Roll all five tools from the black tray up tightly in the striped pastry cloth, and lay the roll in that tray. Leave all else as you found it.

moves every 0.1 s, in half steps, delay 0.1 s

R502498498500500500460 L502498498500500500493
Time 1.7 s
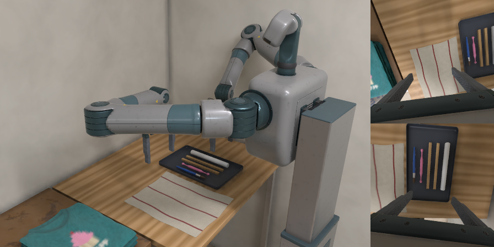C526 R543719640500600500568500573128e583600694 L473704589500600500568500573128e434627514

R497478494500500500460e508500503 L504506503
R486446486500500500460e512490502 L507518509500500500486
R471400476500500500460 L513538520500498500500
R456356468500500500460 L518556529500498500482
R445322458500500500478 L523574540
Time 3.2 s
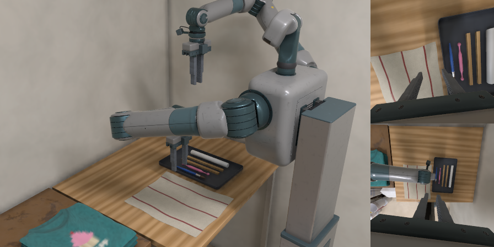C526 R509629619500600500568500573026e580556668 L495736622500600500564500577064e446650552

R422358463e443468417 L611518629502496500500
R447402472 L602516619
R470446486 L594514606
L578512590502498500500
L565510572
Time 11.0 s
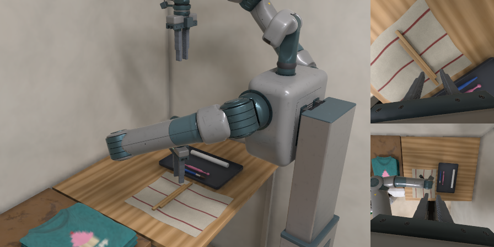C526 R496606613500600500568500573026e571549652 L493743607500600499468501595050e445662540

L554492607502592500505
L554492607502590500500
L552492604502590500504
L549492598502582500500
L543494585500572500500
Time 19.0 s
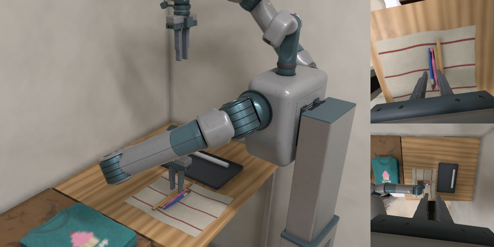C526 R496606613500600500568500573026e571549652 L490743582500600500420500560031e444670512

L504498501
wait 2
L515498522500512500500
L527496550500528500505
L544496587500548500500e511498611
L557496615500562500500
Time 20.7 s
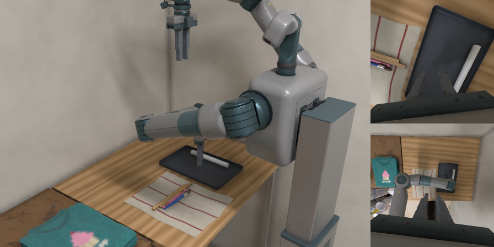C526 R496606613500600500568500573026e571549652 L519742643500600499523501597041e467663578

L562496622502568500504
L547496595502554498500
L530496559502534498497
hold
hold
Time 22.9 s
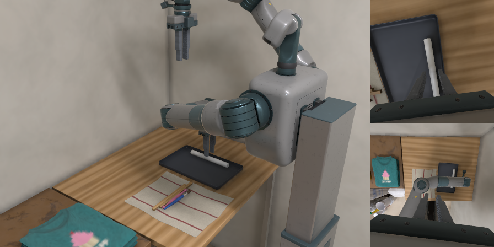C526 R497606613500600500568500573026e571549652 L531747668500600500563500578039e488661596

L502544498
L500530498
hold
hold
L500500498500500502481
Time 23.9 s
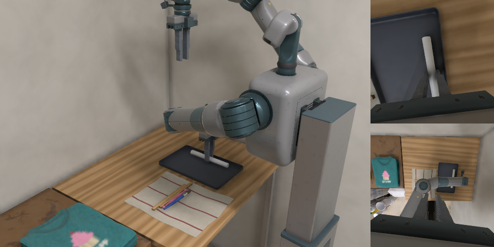C526 R497606613500600500568500573026e571549652 L531754668500600499563501578024e491665596

L500454498
L500434498
L503428496
L501444496
hold
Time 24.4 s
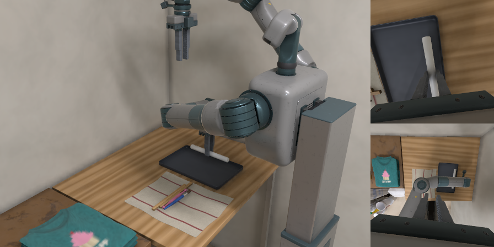C526 R497606613500600500568500573026e571549652 L531744668499600500563500578024e488661596

L500486498
L500494498
hold
hold
B496500505
B483500519
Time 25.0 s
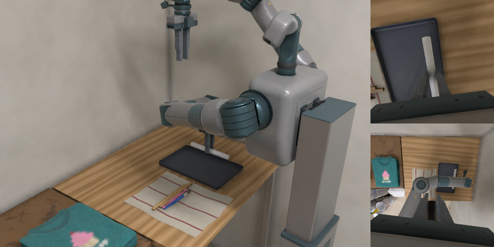C526 R497606613500600500568500573026e571549652 L531742668499600500563500578024e487658597

B468499535
B459498544
B460499542
B471500531
hold
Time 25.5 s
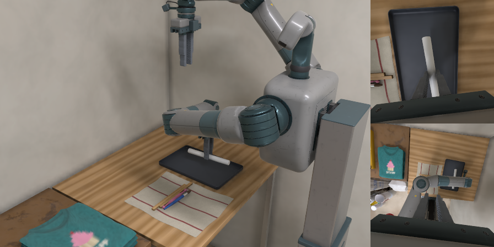C526 R502606590500600500559500581026e571548639 L529741649499600501553500585024e493658574

hold
hold
hold
hold
hold
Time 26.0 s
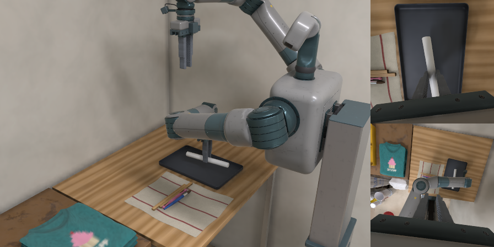C526 R500608590501600499557500582026e569549637 L527743648500600499551501586024e495659570

hold
hold
hold
hold
hold
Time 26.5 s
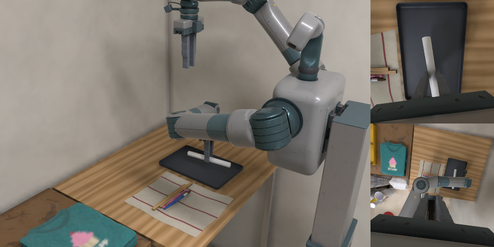C526 R502606586500600500557500582026e570549636 L528742646499600500551500586024e495658569

hold
hold
L484486471500500500507
R500500498 L463480448500496500500
L442478423500478500500
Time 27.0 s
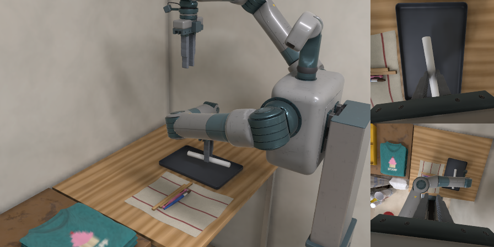C526 R502606587500600500557500582026e570548636 L528741645499600500551500586024e494658569

L436480410500458498500
L431486401500438498500
R501500496500498500500 L428492395500424500500
R490516511500488500500 L426496393498418500500
R476536529498474502500 L425498390498416500500
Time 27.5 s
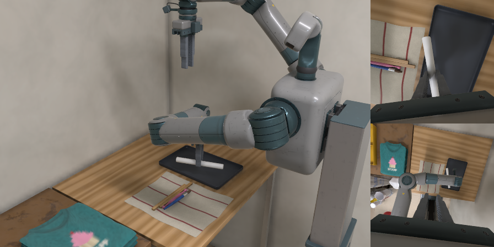C526 R501606587500600500557500582026e570549636 L515738629500600501524499597024e479658553

R459558547498462502500 L422500392498414500500
R449574561497452504500 L422500392498414500500
R444590569497446504500e462580555 L422500392500414500500
R443604575497440506500e464588557 L424498392500414500500
R444618579497436506500e465596560 L428500393500414500500
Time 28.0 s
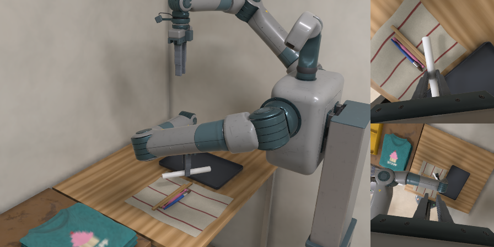C526 R493618596499600498534502594026e564559644 L499739607500600500466500594024e467660530

R446630581499434506500 L431504399500418500500
R450642586499434506500 L443520417498434500500
R455652589501434506500e474618559 L456538439498452500500
R463662590501434506500e482618556 L477552462
R473666589503434506500e487616551 L490556482500488500500
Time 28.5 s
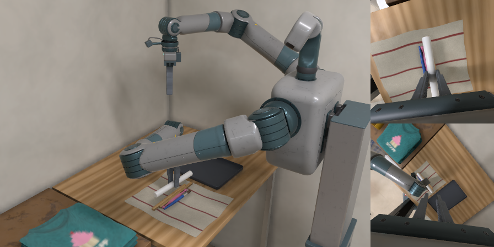C526 R482644612498600495490504599026e558580657 L486741588500600500424500564024e462663508

R484672585503436505500e493616548 L499548492
R493672582503438505500e500614544 L502536498502498500515
R503670577506440503500e503610539 L502522498500500502507
R512666572506444501500e505606533 L502508498500500500497
R521656566506448499500e506598527 L502482500
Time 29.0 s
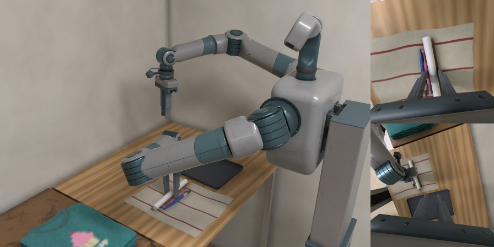C526 R478679630497600496448502585026e558602667 L484751586500600500420500560032e463668505

R526646558506454499500e511586524 L500456500
R529628551506460499500 L488440500500500500497
R529616538506466499500 L470438500
R509610505504476499500 L433458503500500500497
R488614470 L398480504
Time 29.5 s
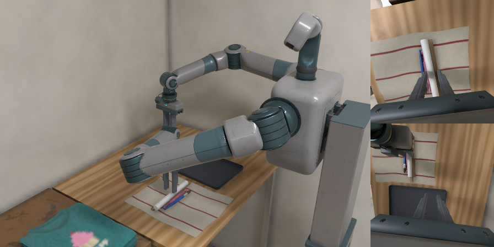C526 R482708641499600499424500565026e560619672 L483744586500600500420500560033e461664505

R466618441e443576446 L370498504500500500497
R457620429 L358506504
R457618429 L360508503
R463612434 L372510502
R473598450 L398518504
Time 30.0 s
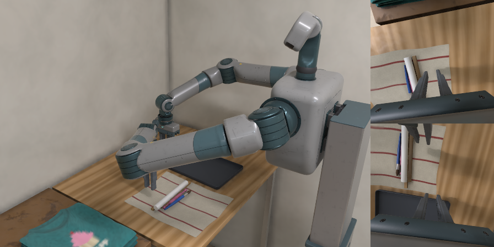C526 R476732632501600500420501560026e551634663 L459743587501600500420501560027e460659504

R483584465 L429530504
R491572481e481552461 L459544502500500502503
R497566490 L482554501
R499560494 L496556499500500502497
R502552498500500502497 L502552500
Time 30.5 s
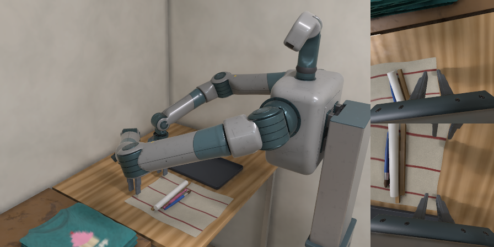C526 R472749625500600500420500560026e545647653 L444749588501600499420501560030e461661507

R504536499 L502534498502500502497
R505518497500500502497 L504518499
L506504499502500502497
R507504495500500500497 L506504497
R506504497 L506504497500500500497
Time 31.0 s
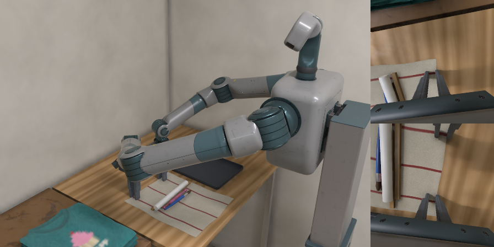C526 R472756625499600500420499560020e545651651 L444756588500600500420500560022e462664508

R508504497500500498497
L507504495498500500497
R508504497500500500497
L507504495498500500497
R506502497500500500497 L505502497
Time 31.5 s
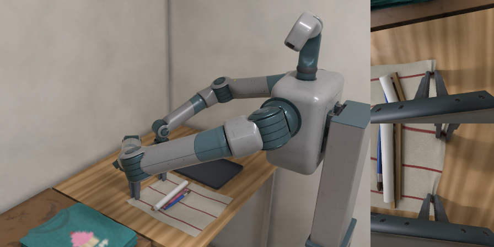C526 R472756624500600500420499560012e545651651 L444756588500600500420499560016e462664507

R508494497 L507492495500500500497
R511482495500500498497 L509480493
R515466492 L514464490500500500497
R518454488 L516454488
R516460490e501474510 L516462490500500500497
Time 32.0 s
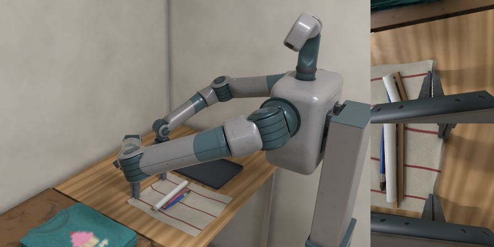C526 R473754623500600500420500560002e545650652 L445754587500600500420500560004e461663506

Re499484504
R506490497498500500500
R502496500
hold
L504496501500500500507
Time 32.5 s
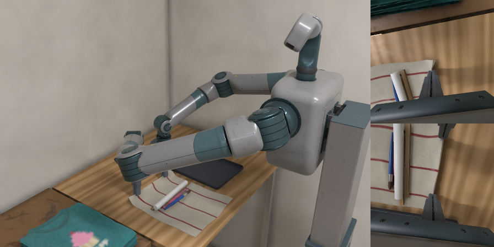C526 R475749622500600500420500560002e546646655 L447750585500600500420500560002e460661503

L504496501
R509486495 L508486497
R518468490 L518466490
R529446482 L531444482
R540428475 L542426474498498498500
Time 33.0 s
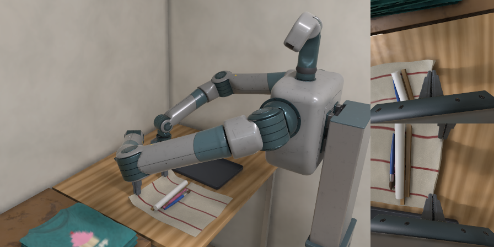C526 R476748622500600500420500560002e546645655 L447748585500600500420500560002e460661503

R551424467502500502500e518446531 L553424465500498500500
R560432460505500507500e514444526 L562430458503500505500
R569444453507500509500e513448522 L567442451507500509500
R574456448509500511500 L574456446509500511500
R577470444510500514500 L577470442510500514500
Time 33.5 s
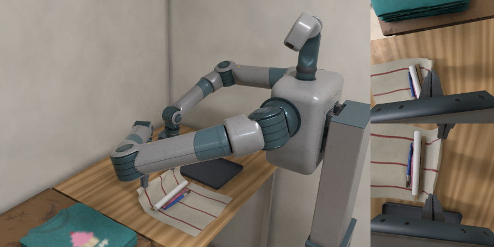C526 R485735615496600502420496560002e550634662 L457734578497600502420496560002e458655493

R577486444514500518500 L579488442514500518500
R577506444517500523500 L577504444517500523500
R574520446521500525500 L574520446519500525500
R567536451522500529500 L570536449522500527500
R558552458524500530500 L561552456524500530500
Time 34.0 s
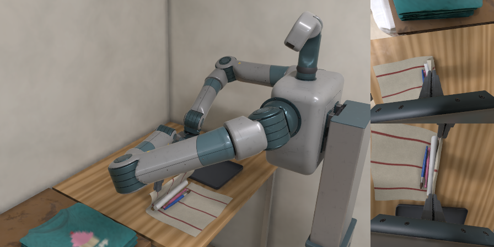C526 R500733604483598513422479559002e550631662 L472732567483598512422480559002e459657478

R547566466522500531500e470576451 L549566467524500530500
R532578476520500529500 L535578479522500529500
R518580486517500525500 L522582489519500525500
R507576495514500518500 L508576499514500518500
R500558502 L501558504509500511500
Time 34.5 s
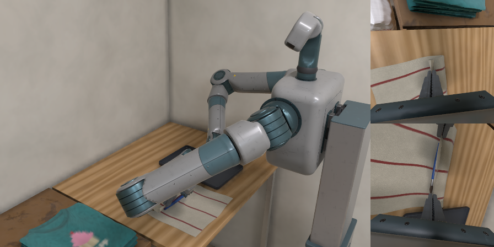C526 R508746598464590527428456554002e545645653 L481746560465590526428456554002e466671469

L499534504
hold
hold
R504500501
R502500500500500502500
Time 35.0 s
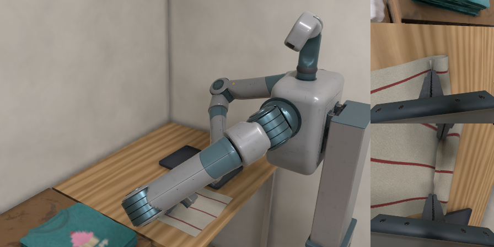C526 R508754598461587530431450552002e544653650 L481754561461587529430451552002e469676468

hold
hold
hold
R504498501
hold
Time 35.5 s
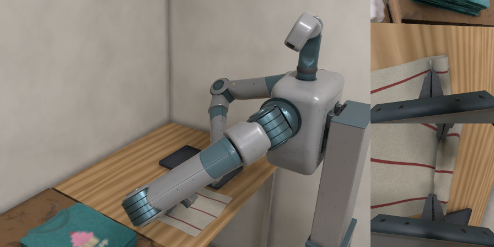C526 R508754598460587530431450552002e545653650 L480754561461587529430451552002e469676468

L504498503502500502500
R504498503
L506498503
hold
hold
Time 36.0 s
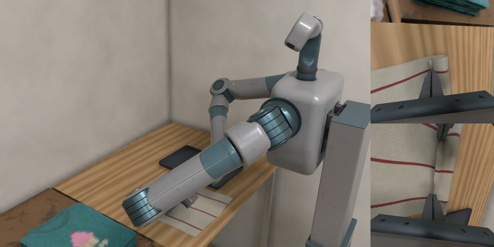C526 R508754598460587530431450552002e545653651 L481753561460587530430450552002e469676468

hold
R502498500500500500510 L502498500500500500515
L502498500500500500510
hold
hold
hold
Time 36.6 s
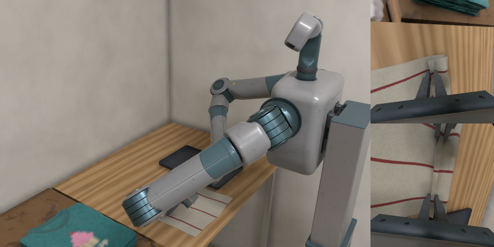C526 R508754598460587530431450552012e545653651 L481754561460587530430450552012e469676468

hold
hold
hold
hold
hold
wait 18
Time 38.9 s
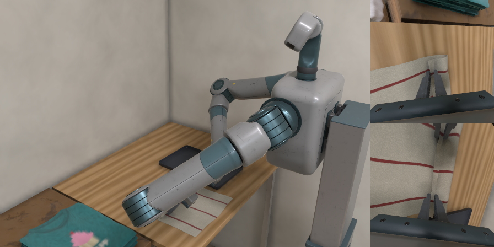C526 R508754598460587530431450552012e545653651 L481754561460587530430450552012e469676468

hold
hold
hold
hold
hold
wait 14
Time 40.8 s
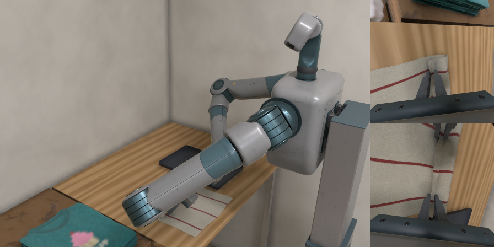C526 R508754598460587530431450552012e545653651 L481754561460587530430450552012e469676468

hold
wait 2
R504496499498500498505 L504496499498500498506
R515484492490500486500 L514484490490502486500
R529472480482500473500e506456527 L527472478479502475500
R547464466473500464500e508448529 L543464466471502464500
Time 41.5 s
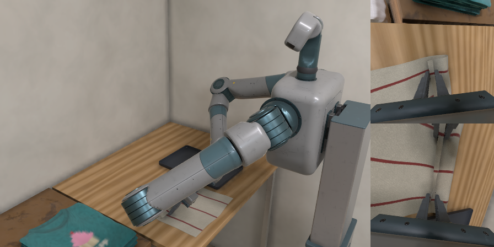C526 R509753598463589528429454554017e545652651 L482753560463589528429454553018e469676468

R566468449469498459507e510456530 L564470450467500459506
R590480432466500457500e513482522 L588482436464500455500
R606492420466500457500e512502514 L606492422466500455500
R613500415471500464500e508520503 L610500419471500462500
R610506419478500471500e501532490 L608504420478500473500
